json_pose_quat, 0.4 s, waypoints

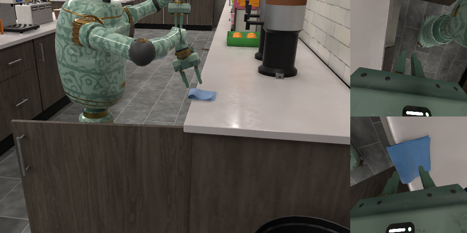R 514 -127 927, 36 -3 -93, 93 -1 36, 49. L 386 256 1106, 1 -29 -96, -100 0 -1, 14. Camera 659 -1584 1366, -14 91 -38, 99 16 1
{"right": {"position": [0.514, -0.127, 0.927], "rotation": [0.139, 0.701, 0.689, 0.119], "gripper": 0.049}, "left": {"position": [0.386, 0.256, 1.106], "rotation": [0.103, 0.700, -0.698, 0.108], "gripper": 0.014}}

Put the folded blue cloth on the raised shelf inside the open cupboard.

{"right": {"position": [0.483, -0.127, 0.930], "rotation": [0.270, 0.669, 0.654, 0.227], "gripper": 0.060}}
